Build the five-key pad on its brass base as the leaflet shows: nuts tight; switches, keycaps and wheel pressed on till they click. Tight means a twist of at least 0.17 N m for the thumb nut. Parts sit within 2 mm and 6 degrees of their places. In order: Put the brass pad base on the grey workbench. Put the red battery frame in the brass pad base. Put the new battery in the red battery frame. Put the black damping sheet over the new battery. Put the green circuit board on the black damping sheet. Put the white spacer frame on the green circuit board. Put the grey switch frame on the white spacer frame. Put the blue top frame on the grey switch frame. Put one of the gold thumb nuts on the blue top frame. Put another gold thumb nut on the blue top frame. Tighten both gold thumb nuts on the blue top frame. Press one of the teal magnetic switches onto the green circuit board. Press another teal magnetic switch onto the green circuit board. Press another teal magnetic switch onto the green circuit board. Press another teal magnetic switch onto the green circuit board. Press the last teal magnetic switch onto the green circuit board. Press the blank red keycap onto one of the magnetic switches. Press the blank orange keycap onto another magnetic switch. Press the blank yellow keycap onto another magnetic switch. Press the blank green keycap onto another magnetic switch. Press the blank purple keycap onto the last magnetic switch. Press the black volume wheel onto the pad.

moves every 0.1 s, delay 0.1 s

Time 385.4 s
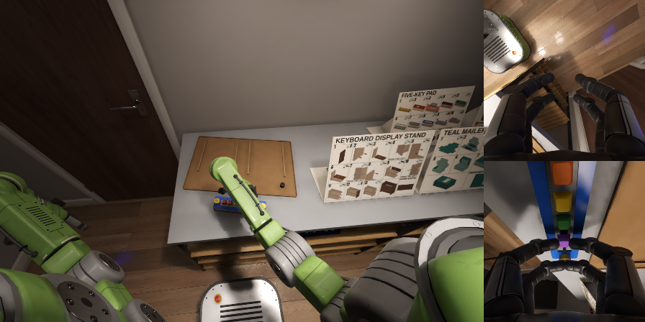C553 R509684329541591495511500599011t518486631i518514631m482506630r482494630e529634270 L358663297500600500411500545031t518523647i518477647m482476646r482523646e420622255 E494552

R500502499
R501501498
R502500498
R502500499
R502500500
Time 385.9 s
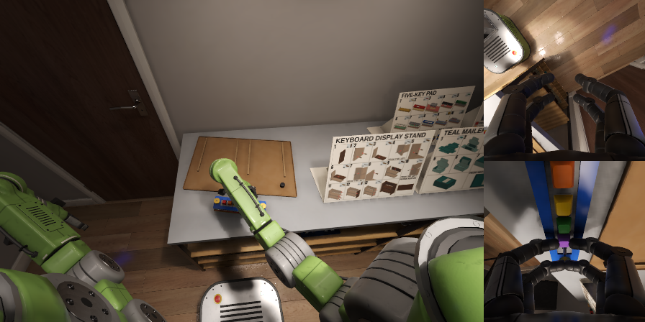C553 R509685329541591496511500599011t518486631i518514631m482506630r482494630e530635270 L358663297500600500411500545031t518523647i518477647m482476646r482523646e420622255 E494552

Re499493502
R501500500
R501501499
R501502499
R501505499
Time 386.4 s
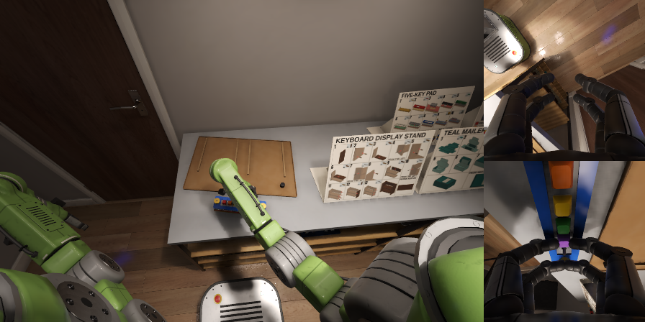C553 R509686329541591496511500599011t518486631i518514631m482506630r482494630e530635270 L358663297500600500411500545031t518523647i518477647m482476646r482523646e420622255 E494552

R501506499
R502505499
hold
R502504499
hold
hold
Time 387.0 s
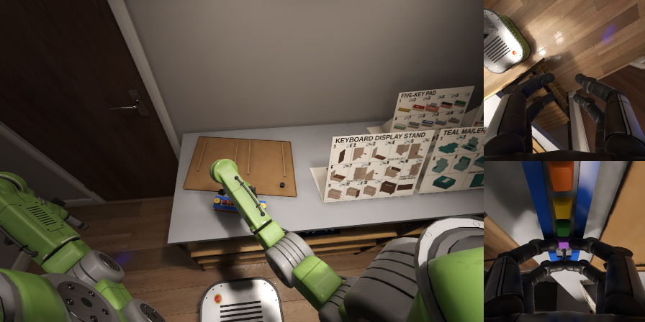C552 R509687330540592496511500599012t518486630i518514630m482506630r482494630e530636270 L358663298500600500411500545031t518523647i518477647m482476646r482523646e420622256 E494552

R502501499
R502499499
R502499499
R502499499
hold
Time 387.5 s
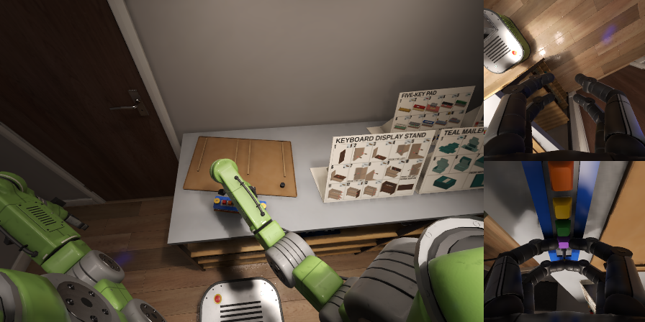C553 R509687329540591496511500599012t518486631i518513631m482506630r482494630e530636270 L358663298500600500411500545031t518523647i518477647m482476646r482523646e420622255 E494552

hold
R502503499
R502506499
R502506499
hold
